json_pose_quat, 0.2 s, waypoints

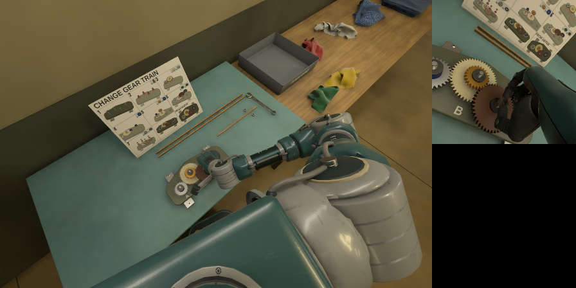R 328 -85 926, 1 0 -100, 98 17 1, 5, tips 17 32 106, 19 60 108, 7 45 62, -10 43 56, -22 42 51. Base. Camera 109 -31 1614, 40 -19 -90, -43 -90 0
{"arm": {"position": [0.328, -0.085, 0.926], "rotation": [0.001, 0.643, 0.766, 0.003], "gripper": 0.005, "thumb": [0.017, 0.032, 0.106], "index": [0.019, 0.060, 0.108], "middle": [0.007, 0.045, 0.062], "ring": [-0.010, 0.043, 0.056], "little": [-0.022, 0.042, 0.051]}, "base": [0.000, 0.000, 0.000]}

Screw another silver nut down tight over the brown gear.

{"arm": {"position": [0.328, -0.085, 0.921], "rotation": [0.029, 0.645, 0.763, 0.037], "gripper": 0.000, "thumb": [0.017, 0.036, 0.105], "index": [0.020, 0.054, 0.105]}}
